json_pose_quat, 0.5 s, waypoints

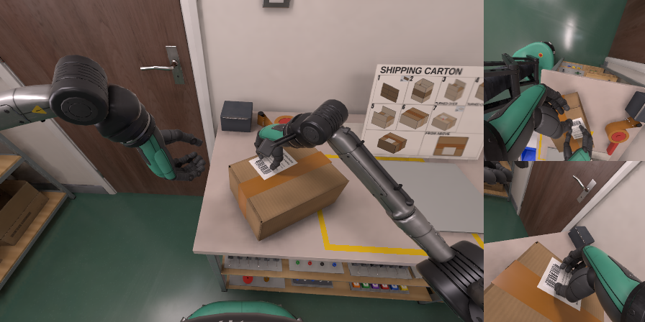R 465 -70 956, 2 1 -100, 86 51 2, 30, tips 15 24 124, 21 69 125, 4 70 125, -13 70 122, -27 72 109. L 407 100 1054, 60 -64 -48, 39 -30 87, 17, tips 15 -31 124, 21 -63 125, 4 -63 125, -12 -64 122, -28 -66 110. Base. Head 0 45. Camera 109 0 1358, 66 0 -75, 0 -100 0
{"right": {"position": [0.465, -0.070, 0.956], "rotation": [0.007, 0.495, 0.869, 0.008], "gripper": 0.030, "thumb": [0.015, 0.024, 0.124], "index": [0.021, 0.069, 0.125], "middle": [0.004, 0.070, 0.125], "ring": [-0.013, 0.070, 0.122], "little": [-0.027, 0.072, 0.109]}, "left": {"position": [0.407, 0.100, 1.054], "rotation": [0.479, 0.787, 0.350, 0.170], "gripper": 0.017, "thumb": [0.015, -0.031, 0.124], "index": [0.021, -0.063, 0.125], "middle": [0.004, -0.063, 0.125], "ring": [-0.012, -0.064, 0.122], "little": [-0.028, -0.066, 0.110]}, "base": [0.000, 0.000, 0.000], "head": [0.000, 0.786]}

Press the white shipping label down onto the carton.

{"right": {"position": [0.490, -0.110, 0.957], "rotation": [0.008, 0.495, 0.869, 0.008], "gripper": 0.031, "index": [0.021, 0.070, 0.125]}, "left": {"position": [0.407, 0.099, 1.054], "little": [-0.028, -0.065, 0.109]}}
